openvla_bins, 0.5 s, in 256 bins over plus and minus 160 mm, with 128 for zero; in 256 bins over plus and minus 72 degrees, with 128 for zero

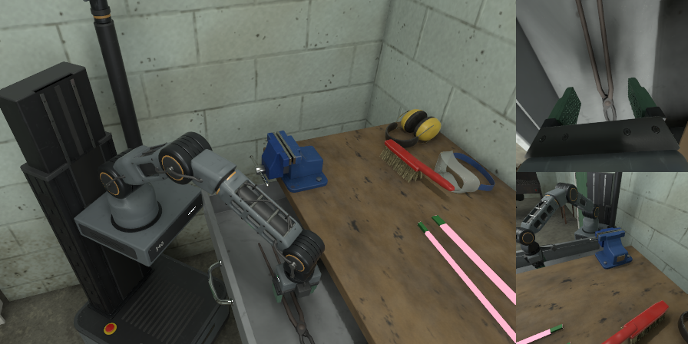R 89 295 951, -5 66 75, 96 -19 23, 77. Camera 1663, 0 -78 -63

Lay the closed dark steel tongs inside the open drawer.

128 64 75 128 128 128 255
